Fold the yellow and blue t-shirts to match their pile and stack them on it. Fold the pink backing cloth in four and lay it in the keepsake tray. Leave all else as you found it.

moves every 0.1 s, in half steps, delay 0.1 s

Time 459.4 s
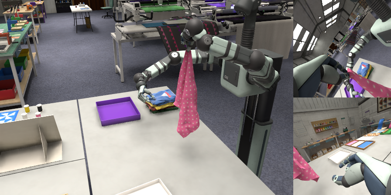C526 R504658568572542445439501421016t513520604i513559606m505536562r491533556e546621648 L547576538498593538505538408000t514467604i515456604m506462553r492464547e609580497

hold
hold
hold
hold
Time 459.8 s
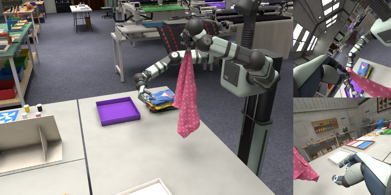C526 R504658567572542445439501421016t513520604i513559606m505536562r491533556e546621648 L547577538498593538505538408000t514467604i515456604m506462553r492464547e609580497

hold
hold
hold
R515498492499496498500
R524498484495492494500t500501500i500499500
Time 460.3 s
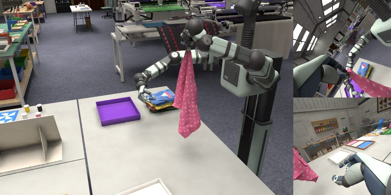C526 R504658567572542445439501421016t513520604i513559606m505536562r491533556e546621648 L547577538498593538505538408000t514467604i515456604m506462553r492464547e609580497

R529500480496490493500
R529502480496488493500
R531500480496488493500
R531500482496490493500t500501500
